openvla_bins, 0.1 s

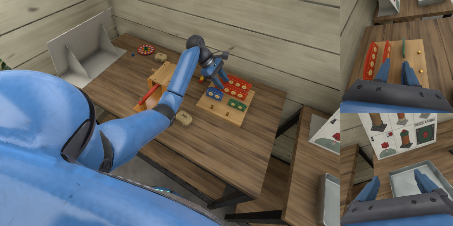R 598 257 462, 55 -17 82, 74 55 -38, 94. L 249 -142 716, 66 60 45, -58 79 -20, 36. Base. Head 32 55. Camera 633, 0 -57 -82

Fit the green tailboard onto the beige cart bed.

128 128 128 128 128 128 255 140 139 125 114 120 129 98 128 128 128 128 128
